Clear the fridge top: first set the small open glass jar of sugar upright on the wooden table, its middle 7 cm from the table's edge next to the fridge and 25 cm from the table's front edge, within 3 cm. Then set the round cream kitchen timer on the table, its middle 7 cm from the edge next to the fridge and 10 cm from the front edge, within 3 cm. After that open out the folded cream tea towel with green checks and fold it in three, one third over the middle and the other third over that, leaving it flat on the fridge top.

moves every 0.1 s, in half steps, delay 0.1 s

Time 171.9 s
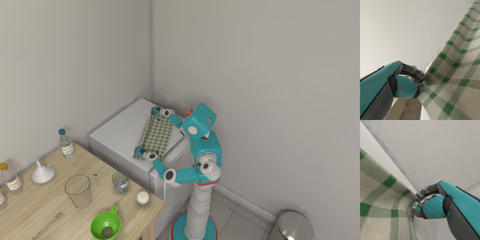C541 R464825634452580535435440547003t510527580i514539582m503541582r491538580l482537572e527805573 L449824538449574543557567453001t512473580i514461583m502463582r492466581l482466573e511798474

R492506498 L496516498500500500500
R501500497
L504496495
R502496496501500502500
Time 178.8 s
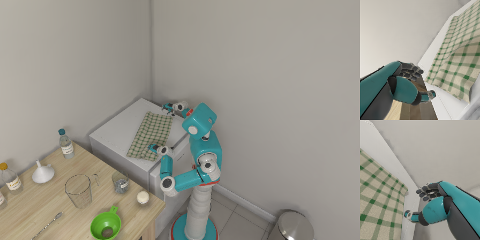C541 R488807618466592519417461540032t510511582i514552583m503553583r491552580l482553572e546808571 L478805522471592528567540437038t510493582i514445583m503445583r492445580l482443572e506788445

R448494407496476486500i500496500m500496500r500496500l500497500 L525468423500508500500t500504500i500497500m500496500r500496500
R447494405497476483500t500504500m500499500 L524468426500510500500l500498499
R445496405497476483500t500508498i500495499m500498499r500497500l500496500 L523468431500508500500t500502500i500498500
R447498405496476486500t500502500i500499500m500499500 L518474446500506500500m500499500r500499500
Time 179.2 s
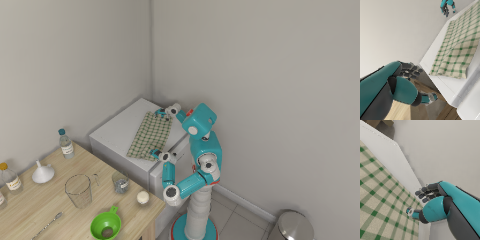C541 R476807598474596512408472526024t510515582i514548583m503550582r491548580l482550572e541807573 L482799506473591530562541433046t510497582i514442583m503441583r492441580l482441572e512781429

R450502409496476486500t500506499i500496499m500498500 L513484464500504500500t500501500
R451508408496476486500t500499500i500501500m500501500 L509492480
R451516408497478488500t500505499i500497500m500499500e447494495
R454520404497478488500t500496501i500501501m500498501e445498488
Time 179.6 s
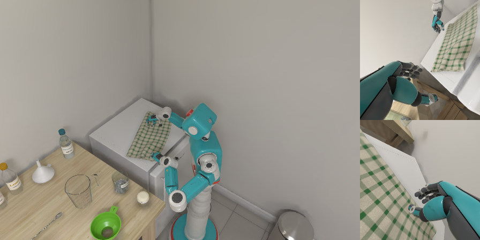C541 R465808578483598506402482510018t510519581i514545582m503549582r491547580l482548572e532805574 L484796500474591531561540432047t510498582i514441583m503441583r492440580l482441572e516779424

R455522403497478488500
R458522404497478488500
R457524406497480488500
R462528413498482489500
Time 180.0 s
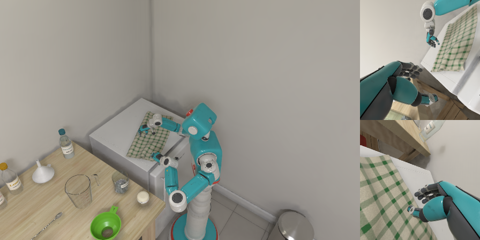C541 R455813558492600502400492495020t510516582i514546583m503547583r491547580l482548572e520805569 L484796500474591531561540432047t510498582i514441583m503441583r491440580l482441572e515779424

R466536424497484492500
R475542445497490495500
R483546466498496497500
R491542482500498500500
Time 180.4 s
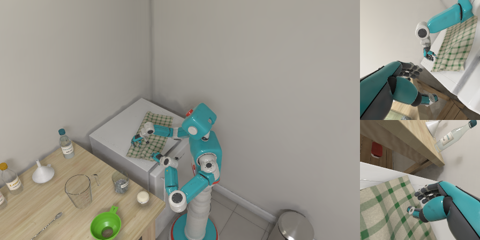C541 R448822545498600500401498486020t510516582i514546583m503547583r491547580l482548572e514807563 L484796500474591531561540432047t510498582i514441583m503441583r492440580l482441572e515779424

R496536490
R501526494
R503516498
R500506500
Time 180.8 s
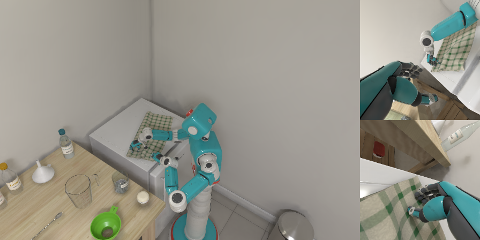C541 R447829543497600500401497486021t510516582i514546583m503547583r491547580l482548572e515808561 L484796500474591531561540432047t510498582i514441583m503441583r491440580l482441572e515779424

R495502503500502500500
R488502507500504500500
R483502511500504500500m499500500
R481502515500504500500t499501500i500501500
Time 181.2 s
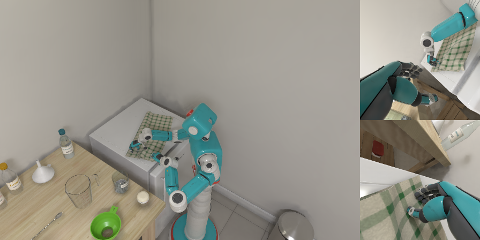C541 R445829544497600500401497487021t511515582i514545583m503546583r491547580l482548572e513808560 L484796500474591531561541432047t510498582i514441583m503441583r491440580l482441572e515779424

R477502517500506500500m499500499
R477502517500506500500m500500499
R481502515500506500500i500502500
R486502511t498502499
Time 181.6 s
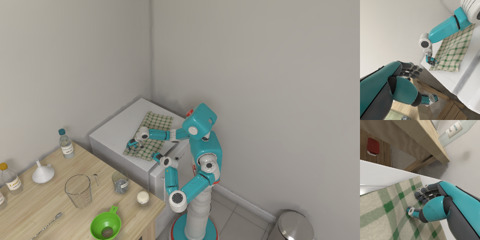C541 R440829547498600500400498491021t511515582i514545583m502546582r491547580l482548572e509806559 L484796500474591531561541432047t510498582i514441583m503441583r491440580l482441572e515779424

R491502508m500500501
R496494505i499502500
R502482503
R505466504499502503500
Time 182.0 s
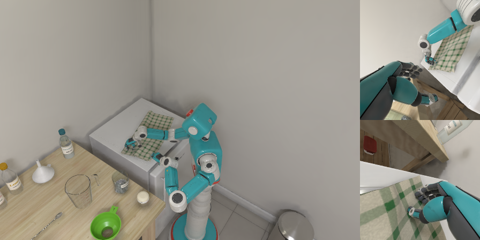C541 R438828548498600500400498492020t509516581i514547583m502546583r491547580l482548572e508805559 L484796500474591531561540432047t510498582i514441583m503441583r491440580l482441572e515779424

R510452508t501497500i500502500m500503499r500502500l500503500
R521442522500506504500
R532438536501510509500t501494501i501504500m500506500r500505500l500505500
R545436552501512513500
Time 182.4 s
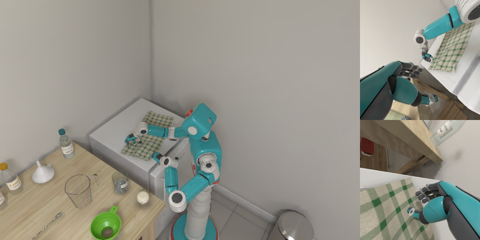C541 R440818552495600500400495495025t510514582i513549583m502549582r491549581l482550573e510803564 L484796500474591531561540432047t510498582i514441583m503441583r491440580l482441572e515779424

R553434561500514514500t500493500i500506500m500506500r500506500l500506500
R554436563500514514500t500495500
R551440562501516516500t500495500i500505500m500504500r500505500l500504499e535496530
R549442559501516516500t500496500i500504500m500504500r500505500l500503499e532498520
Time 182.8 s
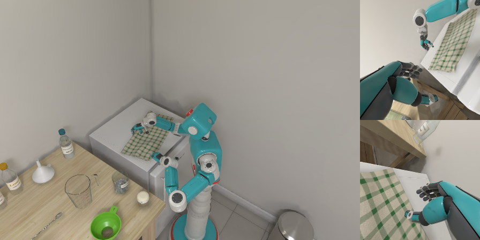C541 R450805564484599501401484505038t510507582i514555583m502555582r491555581l482557573e519802572 L484796500474591531561540432047t510498582i514441583m503441583r492440580l482441572e515779424

R547446556501514513500t500496500i500504500m500504500r500505500l500503499
R537458543502510511500l500503499
R524472527502506506500
R515484512
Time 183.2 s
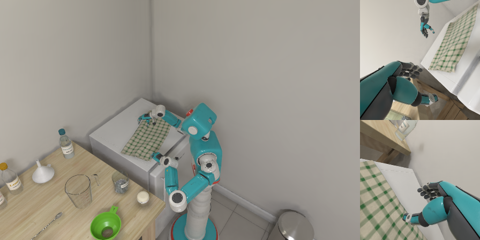C541 R458795575475597504404475514046t510503582i514559583m502559582r491560581l482560571e523801575 L484796500474591531561540432047t510498582i514441583m503441583r491440580l482441572e515779424

hold
hold
hold
R498502494500496500500r500499500 L500502504t500497500m500501500r500501500l500499500
R494508487501490497500t500501500i500499500r500497500l500498501 L498506511500498500500t500491500i500503500m500503500r500503500l500501500
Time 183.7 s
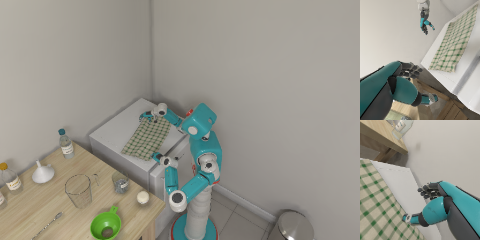C541 R459794576475597504404475514047t510503582i514559583m502559582r491560581l482561571e524801575 L484796500474591531561540432047t510498582i514441583m503441583r491440580l482441572e515779425

R487516480501480494500t501507500i500496500m500498500 L494514520500496500500t500499500i500499500m500501500
R483520473503472493500t500504500m500496500r500497500l500496501 L492522529500494500500t500495500i500503500m500503500r500505500l500504500
R480524468503468493500t500505500m500498500 L488524534500494500500t500499500i500503500m500504500
R480524465503466493500t500502500i500497500m500496500r500496500l500496500 L488524534499492498500t500497500i500508500m500505500r500505500l500504500
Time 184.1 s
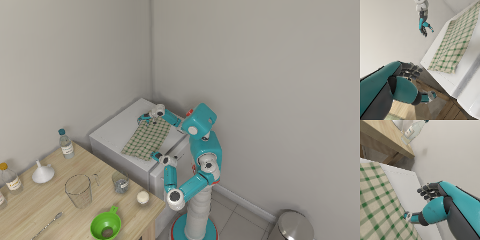C541 R456798572479598502402479498039t510507582i514556583m502557582r491557581l482558572e522800575 L482799505473592530563540434040t510492582i514442583m503443583r492445580l482444572e512783431

R480526465502464492500t500505500i500497500m500499500 L488524534497492499500t500497500i500503500m500505500r500504500l500503500
R480526465502464492500t500502500i500496500m500496500r500496500l500497500 L487524532498492501500t500496500i500504500m500505500r500505500l500505500
R479526466502464492500t500504499m500499500 L485524533500494500500t500496500i500505500m500505500r500504500e484512538
R479526466504464491500t500502500i500497500m500496500r500497500l500497500 L486526535499494498500t500495500m500505500r500505500l500504500
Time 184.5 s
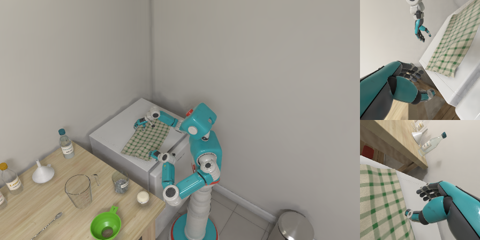C541 R451804565485599499405485473032t510511582i514552583m502554582r491553581l482554572e517798574 L479805512472592527567539437030t510489582i514448583m503450583r492450580l482449572e508787439

R479526466504464491500t500504500m500499500 L486526535499492498500t500495500i500506500m500505500r500504500l500504500
R479526466503466493500t500508499i500496500m500498500r500496500l500496500 L488526534500492500500t500496499i500503499m500501500r500506500l500506500
R479528466502466492500t500501500i500499500 L488526534500492500500t500490497i500507498m500503499
R479528466502466492500t500505499i500496500m500497500r500497500l500497500 L486526535500492500500t500495500i500506500m500505500r500505500l500505500
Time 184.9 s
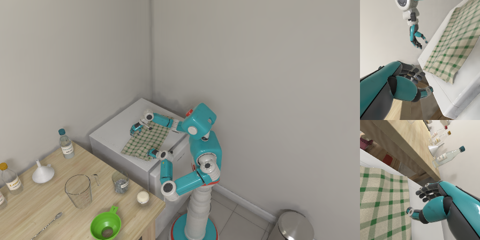C541 R445810558492600498414492449024t510517582i514549583m502552582r491549581l482550572e510797571 L475811520471592525571538440019t510483582i514455583m503454583r492456580l482455572e507791448

R481528467503468493500t500498500i500498500m500496500 L485528536500494500500i500503500
R484530467503474493500t500501500i500499500m501500500r500499500 L483530537500496500500t500500501i500503500m500504500r500504500l500504500
R488532470502484496500t500506499i500497499m500499500 L480536539500496500500t500497500i500504500m500504500
R491536470502492499500t500500501i500499500 L478540540t500496499i500502500m500501500r500504500l500504500
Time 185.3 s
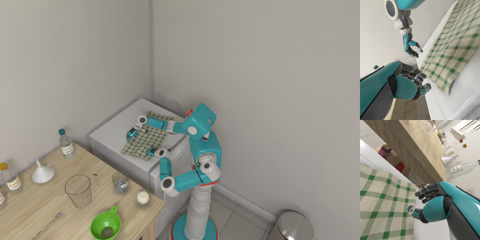C541 R441817551498600498427497432021t510517581i514547583m503549582r491547581l482548572e504796565 L471817528471593524573537443009t510479582i514460582m503460583r492461581l482460572e507794458

R493540474500496500500t500505499i500496499m500497499 L480540536t500496500i500503500m500504500r500505500l500504500
R495540477t500496501i500501501m500497500 L483538530t500496500i500504500m500505500r500506500l500505500
R498534485 L490534518m500505500l500504500
R501528490 L495528508t500496501i500505500m500505500
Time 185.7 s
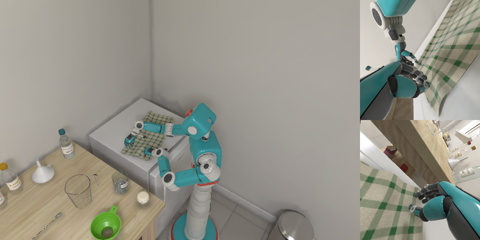C541 R439824547498600498429498430015t510520581i514544582m503547582r491547581l482548572e503798562 L467825535471593523574537444002t510475582i514463583m503463583r491466581l482464572e508796465

R503520493 L501520502t500497500i500501500m500501500
R504512495t500499500 L503512498t501491497i500506498m500503499r500503500l500503500
R503506498 L505506497t501489495i499509497m500504498r500504500l500504500
R501504502
